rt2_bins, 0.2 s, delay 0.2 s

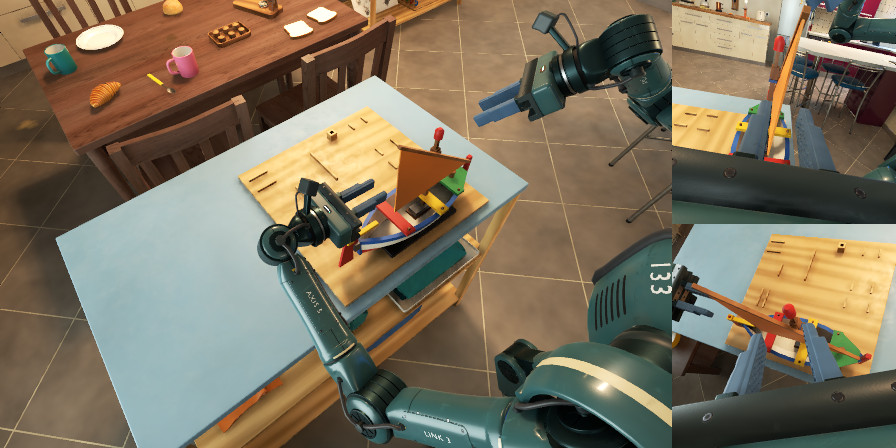R 464 -78 372, 60 40 -69, 50 -86 -7, 38. L 509 131 265, -1 -100 -7, -100 2 -4, 26. Base. Camera 171 444 820, 48 -32 -82, -60 -80 -4

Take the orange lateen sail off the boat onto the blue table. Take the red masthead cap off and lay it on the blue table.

0 131 132 124 124 130 120 167 128 128 128 128 128 128 195 128 128 128
